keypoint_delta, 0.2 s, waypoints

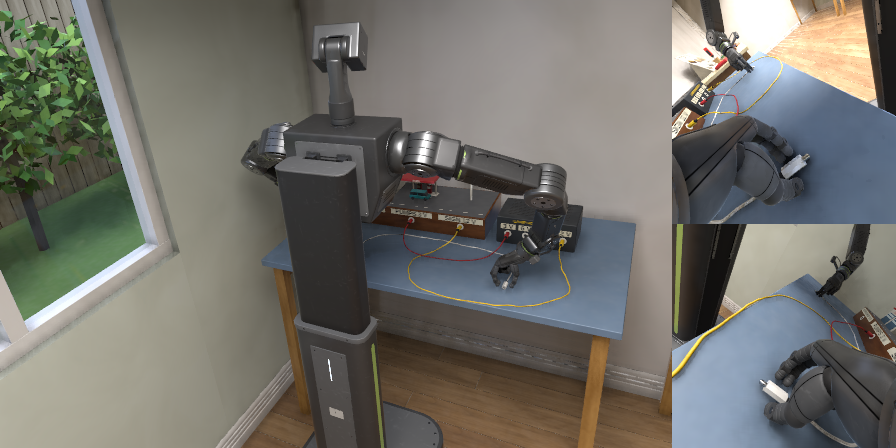R 421 994 1419, -6 100 -8, -88 -2 48, 28, tips 13 19 105, 20 59 106, 5 59 105, -8 34 55, -18 33 50. L -56 993 1688, -3 99 -10, -87 3 49, 27, tips 13 -19 104, 20 -59 106, 6 -59 105, -8 -34 55, -18 -33 50. Base. Camera 1806, -5 46 89, 99 11 0

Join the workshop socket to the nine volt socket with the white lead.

R501501501493499504506499496t499505500i500495500m500496500r500500500l500500499 L500500501504501498495501503t500498501i500505500m500504500r500500500l500500500 B500500500
